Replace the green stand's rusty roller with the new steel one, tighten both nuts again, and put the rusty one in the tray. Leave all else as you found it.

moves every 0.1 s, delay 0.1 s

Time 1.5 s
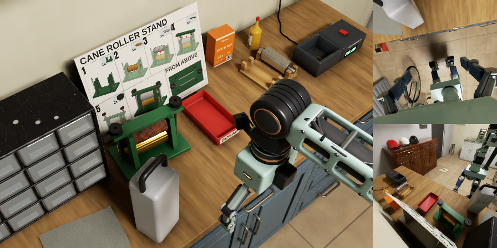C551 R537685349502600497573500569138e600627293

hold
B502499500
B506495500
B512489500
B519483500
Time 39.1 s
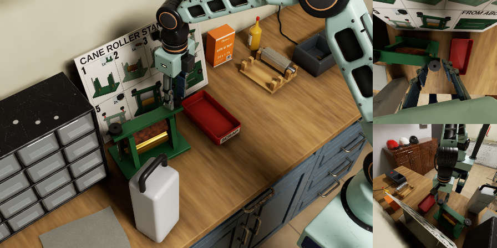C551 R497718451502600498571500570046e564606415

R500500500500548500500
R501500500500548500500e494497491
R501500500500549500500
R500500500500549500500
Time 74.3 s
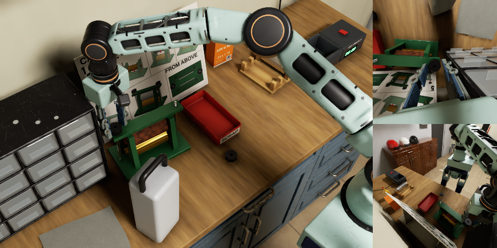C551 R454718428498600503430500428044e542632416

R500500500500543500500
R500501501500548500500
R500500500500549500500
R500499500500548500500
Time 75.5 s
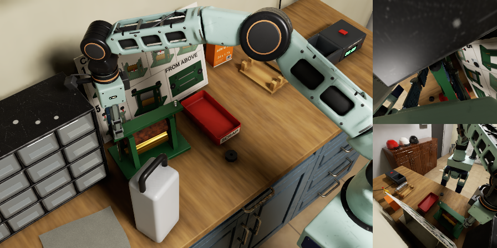C551 R458718427503600500487500599044e539625408

R500500499500549500500
R500500501500548500500
R500500501500549500500
R500500500500549500500
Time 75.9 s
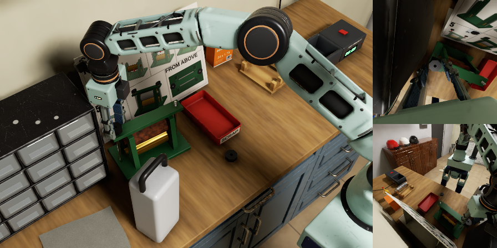C551 R458718426502600498557500582044e538624404

R500500500500548500500
R500500500500548500500e497499494
R500500500500549500500
R500500500500549500500
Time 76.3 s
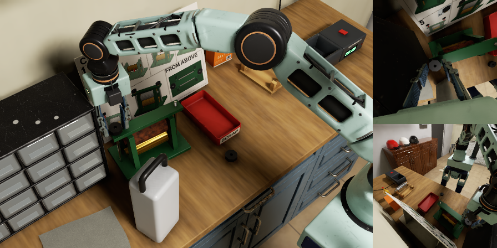C551 R457719425500600497597500523044e537623401

R499500500500548500500
R500500500500549500500
R501500500500549500500
R501500500500549500500
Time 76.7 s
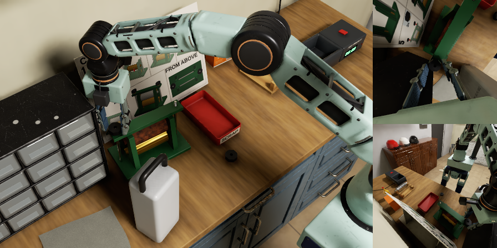C551 R455718425498600497592500460044e535622397

R500501500500549500500
R500501500500549500500
R500500500500547500500
R500500500500538500500e498500496
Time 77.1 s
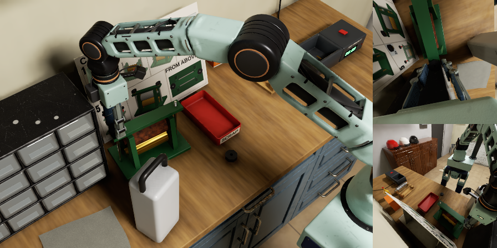C551 R454719426497600499542500409044e534622393

R500500500500527500500
R500500500500515500500
hold
hold
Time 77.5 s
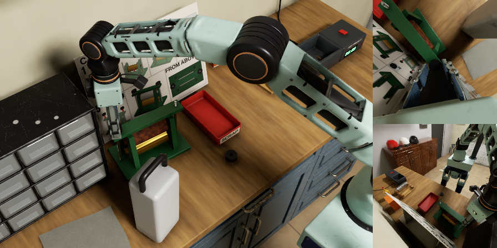C551 R454719426496600499517500401044e533622392

hold
R500500500500500500460
R500500500500500500460
R500500500500500500460
R500500499500500499465
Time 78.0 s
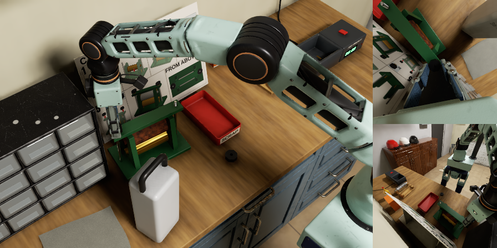C551 R454719426496600500517500401034e533622392

hold
hold
hold
hold
R500500500500489500500
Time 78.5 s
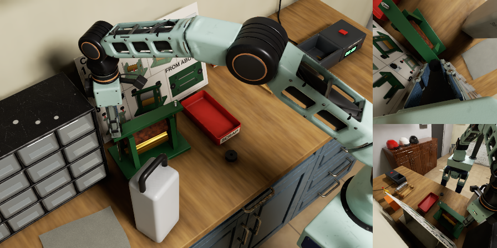C551 R454719426497600500519500402034e533622392

R500500500500478500500
R500500500500466500500
R500500500500456500500
R500500500500452500500
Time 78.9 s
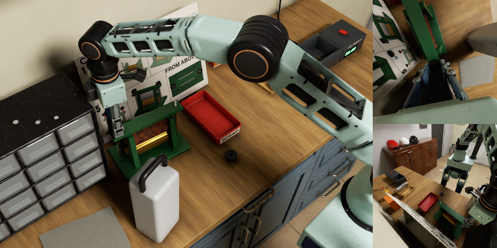C551 R454719425498600498568500426034e534622395

R500501500500451500500
R501501500500451500500
R501500500500452500500
R500500500500451500500
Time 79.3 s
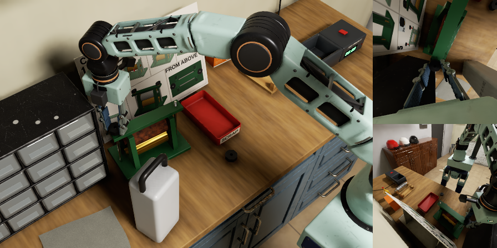C551 R456719425499600497598500482034e535622398

R500500500500451500500
R500500500500451500500e505502512
R500500500500451500500
R500500500499452500500
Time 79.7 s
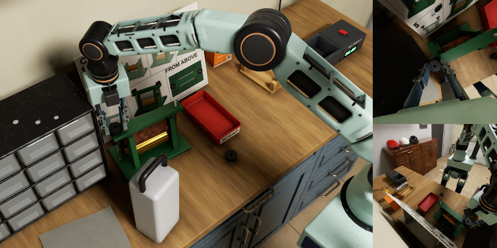C551 R457718425502600498585500552034e537623402

R500500500499451500500
R500500500500451500500
R500500500500452500500
R500500500500452500500
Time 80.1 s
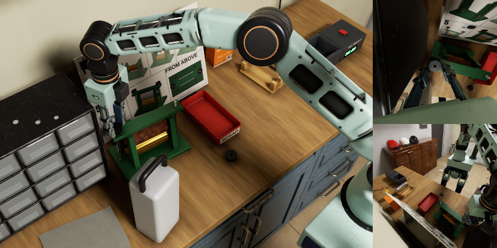C551 R458718426503600499528500596034e538624406

R499500500500451500500
R499500500500451500500
R500500499500451500500
R500500500500452500500
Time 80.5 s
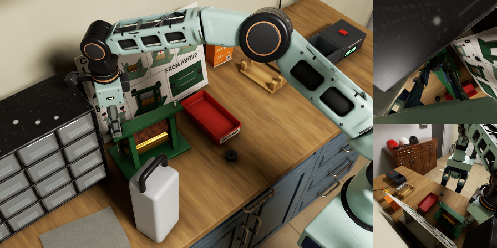C551 R458718428503600501457500590034e540626409

R500500500500451500500e503507510
R500500500500451500500
R500500500500451500500
R500500500500452500500
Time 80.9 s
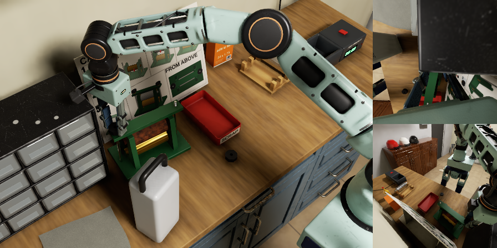C551 R457718429501600503408500538034e541628413

R500500500500451500500
R500500499500451500500
R500500499500451500500
R500500499500451500500
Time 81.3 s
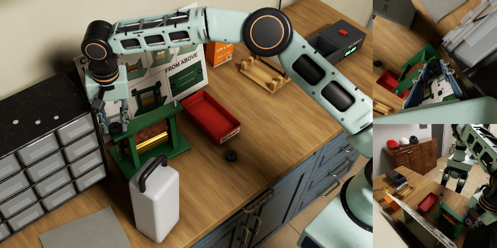C551 R455718429499600503406500467034e542630415

R500500499500453500500
R500500500500461500500
R500500500500472500500e501506506
R500500500500485500500
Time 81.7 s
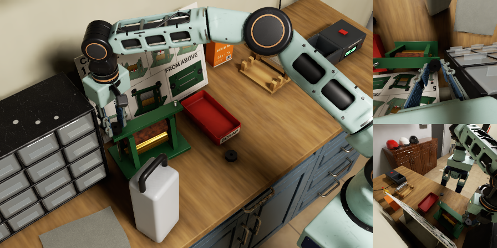C551 R454718428498600502441500419034e542632417

hold
hold
R500500499500500500515
R500500499500500500510
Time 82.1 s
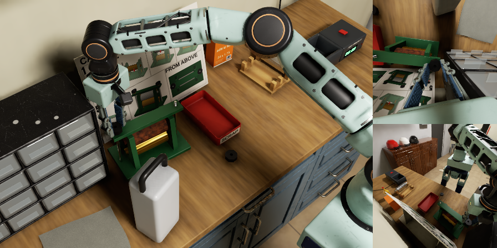C551 R454718428498600502443500418036e542633418

R500500500
hold
R500500501500502500500
R500500500500510500500
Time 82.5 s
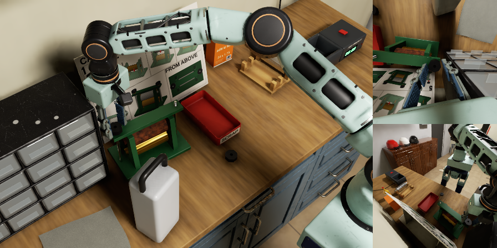C551 R454718428498600502442500419044e542633418

R500500500500521500500
R500500500500534500500
R500500500500544500500
R500500500500547500500
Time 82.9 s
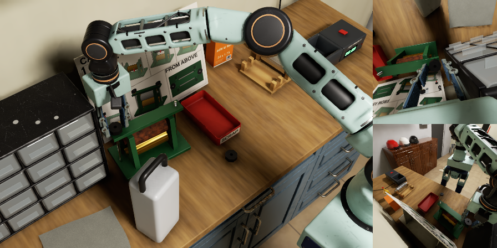C551 R455718429499600503411500454044e542631416

R500500500500548500500
R500500500500549500500
R500500500500549500500
R500500500500549500500e498497496
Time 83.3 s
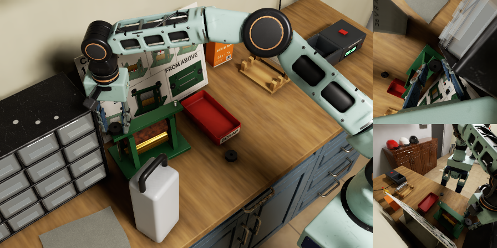C551 R457718429501600503403500525044e541628413

R500500500500548500500
R500500500500548500500
R500500500500548500500
R500500500500549500500
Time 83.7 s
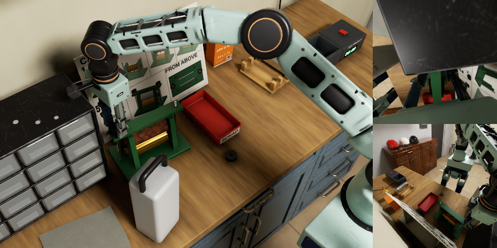C551 R458719428503600501452500588044e540626410

R500500500500549500500
R500500500500549500500
R500500499500549500500
R500500500500549500500
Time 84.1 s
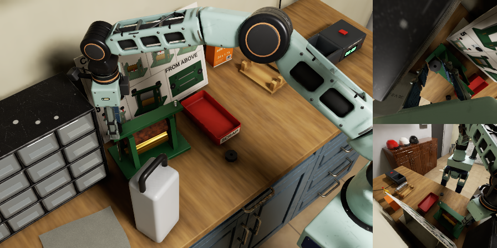C551 R458719427503600499515500599044e539624406

R501500500500549500500
R500500500500548500500e498498495
R500500500500548500500
R500500500500549500500
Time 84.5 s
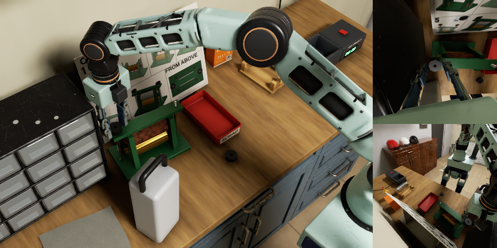C551 R458719425502600498577500564044e538623403

R500500500500549500500
R500500500500548500500
R499500500500549500500
R499499500500549500500
